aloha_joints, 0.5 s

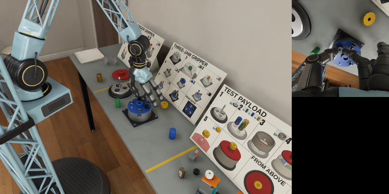R joints -1 30 -45 128 38 35 12, 452 -301 101, 0 0 -100, 9 -100 0, 11, tips 0 -18 175, 30 113 166, 0 16 177, -30 113 166. Torso joints 537. Camera -240 -891 784, 62 49 -61, 62 -78 0
[-0.014, 0.527, -0.787, 2.237, 0.658, 0.618, 0.216, 0.07, 0.000, -0.018, 0.175, 0.030, 0.113, 0.166, 0.000, 0.016, 0.177, -0.030, 0.113, 0.166, 0.537]

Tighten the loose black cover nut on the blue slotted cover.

[-0.182, 0.654, -1.017, 2.241, 0.884, 0.733, 1.039, 0.00, 0.000, -0.015, 0.174, 0.030, 0.114, 0.166, 0.000, 0.010, 0.175, -0.030, 0.113, 0.166, 0.537]
